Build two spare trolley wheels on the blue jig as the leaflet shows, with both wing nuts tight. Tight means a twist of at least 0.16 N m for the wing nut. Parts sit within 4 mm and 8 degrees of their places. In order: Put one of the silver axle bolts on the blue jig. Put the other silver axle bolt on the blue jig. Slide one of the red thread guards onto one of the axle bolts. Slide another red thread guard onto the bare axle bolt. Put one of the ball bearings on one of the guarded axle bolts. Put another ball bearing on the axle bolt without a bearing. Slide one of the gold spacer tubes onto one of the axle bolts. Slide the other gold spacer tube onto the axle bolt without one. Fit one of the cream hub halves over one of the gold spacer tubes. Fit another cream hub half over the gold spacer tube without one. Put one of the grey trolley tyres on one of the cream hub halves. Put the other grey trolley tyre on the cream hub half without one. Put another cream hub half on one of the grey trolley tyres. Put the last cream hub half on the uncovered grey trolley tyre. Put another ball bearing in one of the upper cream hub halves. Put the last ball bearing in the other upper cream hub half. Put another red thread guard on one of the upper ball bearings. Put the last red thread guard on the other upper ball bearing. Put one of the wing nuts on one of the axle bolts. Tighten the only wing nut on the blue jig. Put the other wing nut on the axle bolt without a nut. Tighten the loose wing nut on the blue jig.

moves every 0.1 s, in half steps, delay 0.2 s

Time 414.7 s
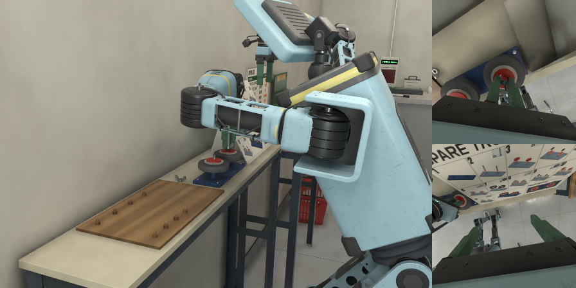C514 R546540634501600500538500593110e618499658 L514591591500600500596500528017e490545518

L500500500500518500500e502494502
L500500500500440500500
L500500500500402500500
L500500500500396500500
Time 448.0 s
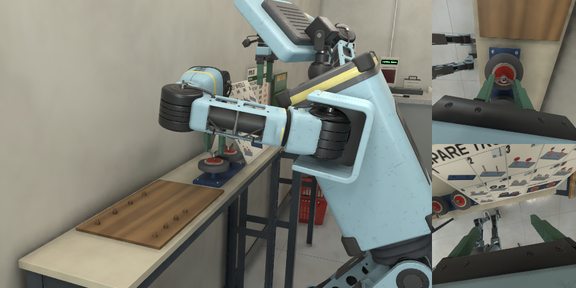C514 R546540633501600500538500593110e618499658 L501588561500600500416500554039e480541487

L500502500500588500500e500506502
L498504500498608500500
L498504500498612500500
L498504500500612500500
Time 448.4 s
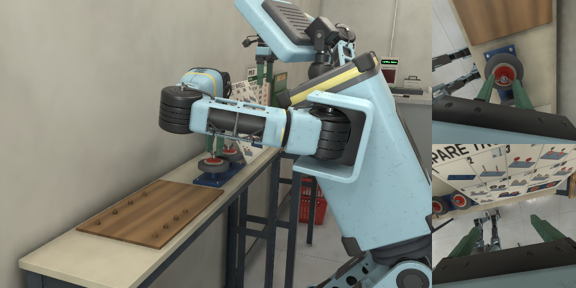C514 R546540633501600500538500593110e618499658 L502588561500600500446500584039e480542487

L498504500500614500500
L498504500500612500500e500504500
L498504502500610500500
L498504502500612502500
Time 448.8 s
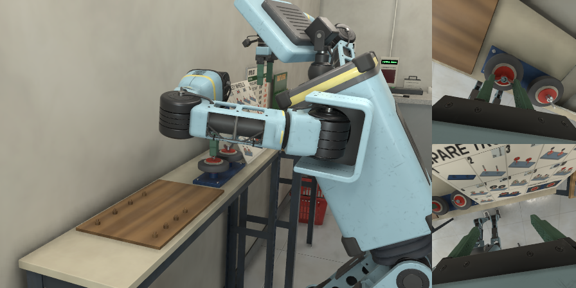C514 R546540633501600500538500593110e618499658 L501588561500600500525500597039e480545488

L500504502500604502515
L500504502500566500509
L500502500500526500500
hold
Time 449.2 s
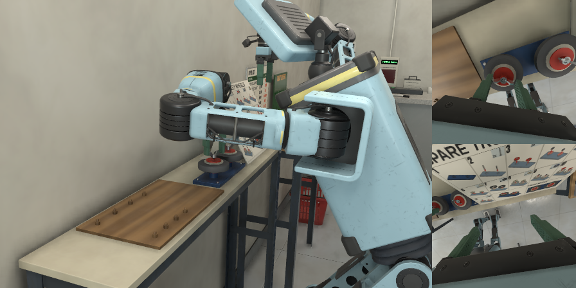C514 R546540633501600500538500593110e618499658 L501589562500600499585501553053e480546489

L500498500
hold
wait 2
L500500500500456500500
L500502500500412500500
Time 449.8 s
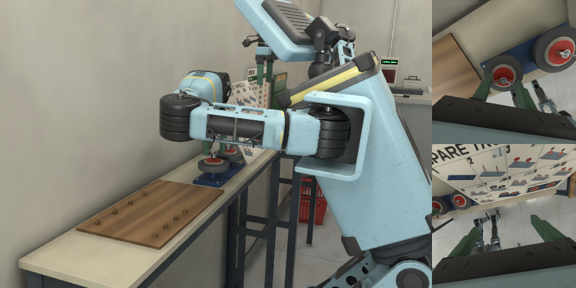C514 R546540634501600500538500593110e618499658 L501589562500600499587501549048e480546489

L500502500500396500500
L500502500500394500500e500490498
L500502500500394500500
L500502500502396500500
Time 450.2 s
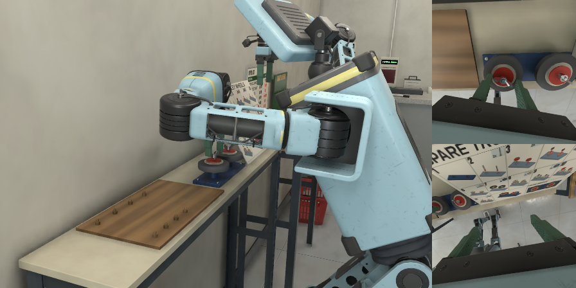C514 R546540634501600500538500593110e618499658 L501589562500600499544501590048e480545488

L500502500502396500500
L500502500500396500500e501486496
L500502500500394500500
L500500500500394500500
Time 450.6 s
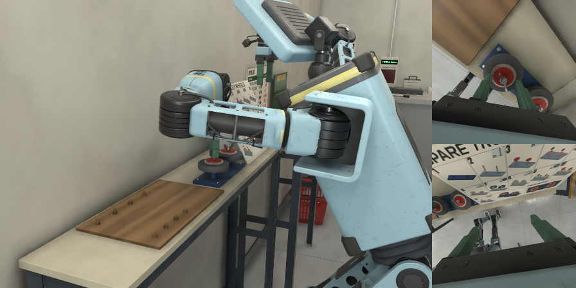C514 R546540633501600500538500593110e618499658 L501589562500600500468500595048e480543488

L500502500500396498500
L500502500500396500500
L500502500500394500500e501482494
L500502500500394500500
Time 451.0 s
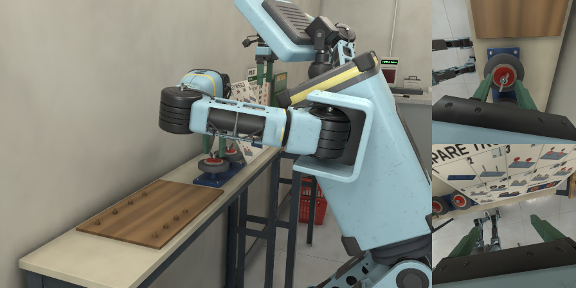C514 R546540634501600500538500593110e618499658 L501590562500600500411500545048e480542487

L500502500500396500500
L500502500500394500500
L500502500500394500500
L500502500500394500500
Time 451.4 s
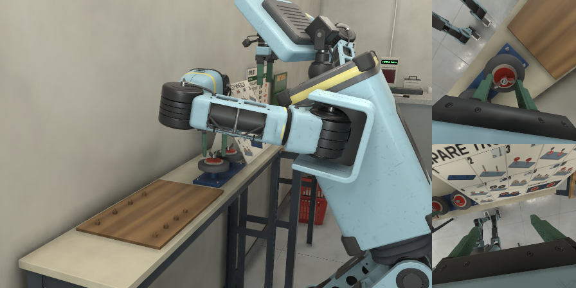C514 R546540633501600500538500593110e618499658 L501590562500600500402500478048e480539487

L500500500500394500500e500486498
L500500500500394500500
L500502500500394500500
L500504500500394500500e503484497
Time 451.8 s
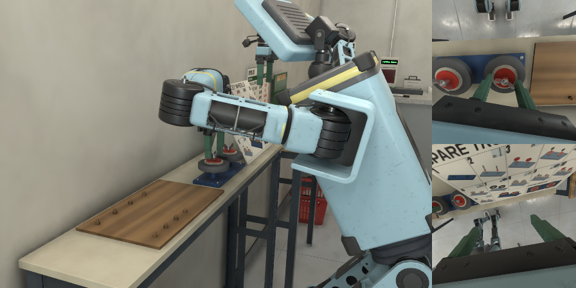C514 R546540633501600500538500593110e618498658 L501590562500600500446500416048e481537487

L500502500500396500500
L500500500500402500469
L500498502500436500500
L500500500500474500500
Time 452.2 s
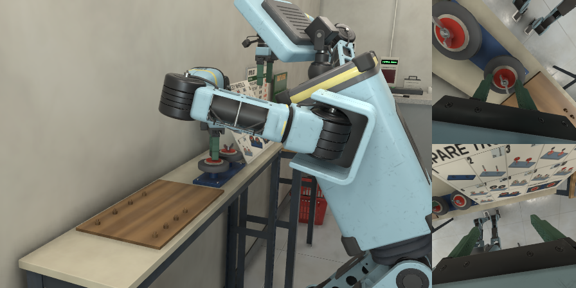C514 R546540634501600500538500593110e618499658 L501591561500600500531500405047e482533487

hold
hold
hold
L500500500500544500500
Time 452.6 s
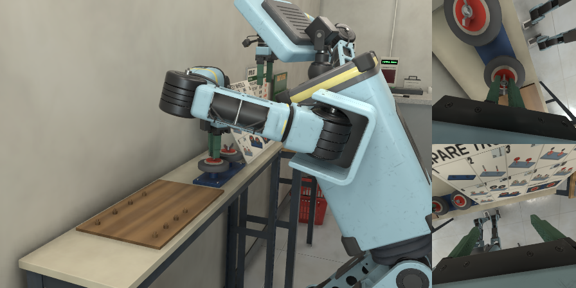C514 R546540633501600500538500593110e618499658 L501591562499600500549500413017e482533487

L500502500500588500500
L500502500500606500500e498510500
L500500500500606500500
L500500500500604502497
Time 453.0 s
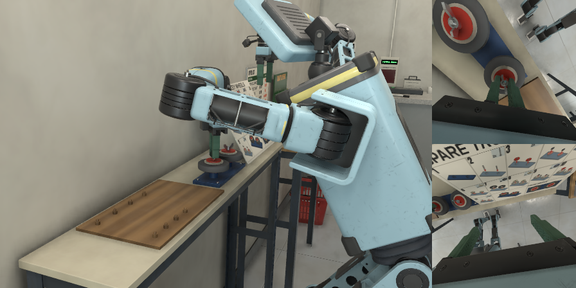C514 R546540633501600500538500593110e618499658 L501591561500600500520500402017e481535487

L500500502500606500509
L500500502500606500500
L500500500500606500500
L500500500500606500500e498506498
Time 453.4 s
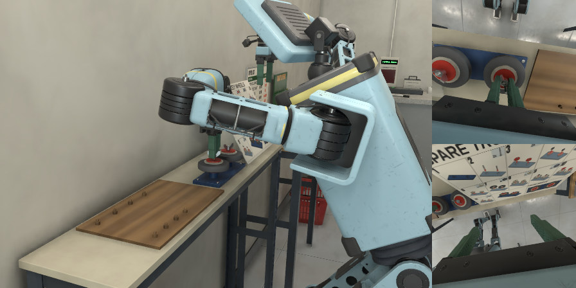C514 R546540633501600500538500593110e618499658 L501591562500600500437500422017e481538487

L500500500500608500500
L500500500500606500500
L500500500500606500500
L500500500500604500500
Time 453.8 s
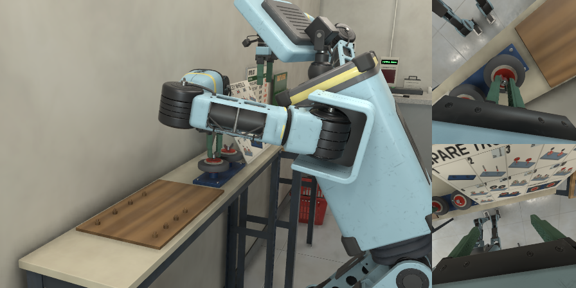C514 R546540633501600500538500593110e618499658 L501591562500600500400500490017e480540487

L500500500500606500500
L500502500500606500500
L500500500500606500500e500508502
L500500500500606500500
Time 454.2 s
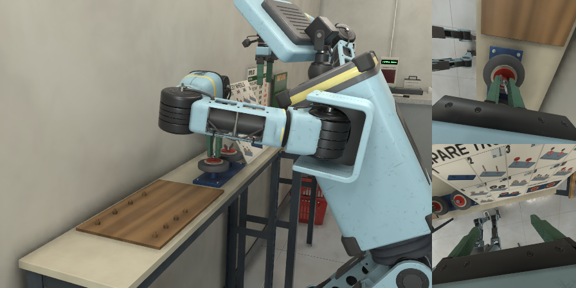C514 R546540634501600500538500593110e618499658 L501591561500600500423500563017e480543487

L500500500500608500500
L500502500500606500500
L500500500500606500500e500506502
L500500500500606500500
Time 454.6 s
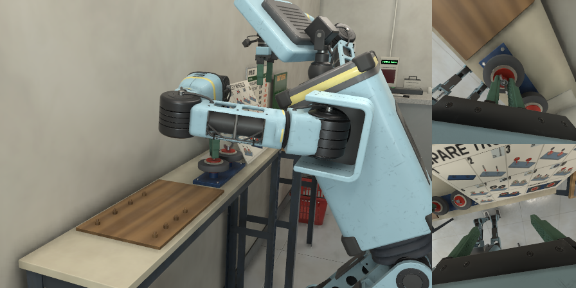C514 R546540633501600500538500593110e618499658 L501591561500600500480500598017e480545488

L500500500500606500500
L500500500500606500500
L500500500500598500500e501502504
L500500502500562500500
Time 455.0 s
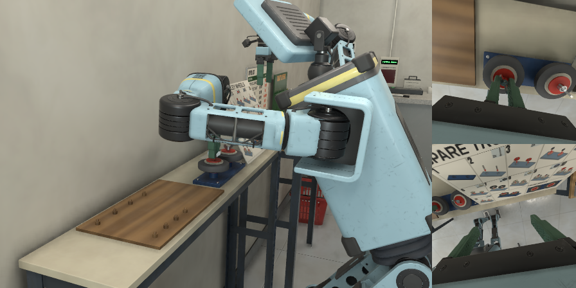C514 R546540633501600500538500593110e618499658 L501591561500600500563500578017e480547488

L500500502500524500500
hold
hold
L500500500500456500531
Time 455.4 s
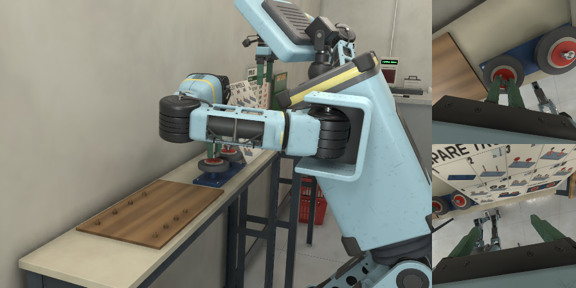C514 R546540633501600500538500593110e618499658 L501591561500600500587500549017e480547488

L500500500500414500500
L500500500500396500500
L500500500500394500500
L500500500500394500500e500488498
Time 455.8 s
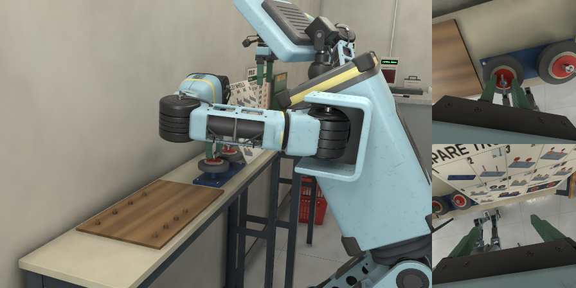C514 R546540634501600500538500593110e618499658 L501591562500600500561500579045e480547488

L500500500500394500500
L500500500500394500500
L500500500500396500500
L500500500500394500500e501486496
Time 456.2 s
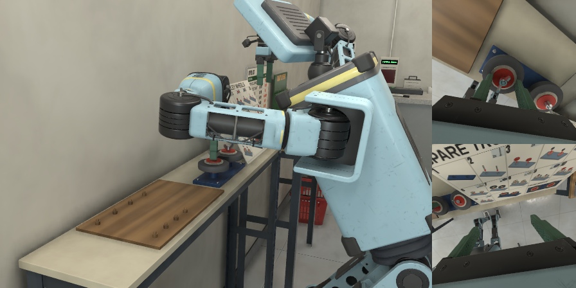C514 R546540634501600500538500593110e618499658 L501591562500600500487500599048e480545488

L500500500500394500500
L500500500500396500500
L500500500500396500500
L500500500500396500500
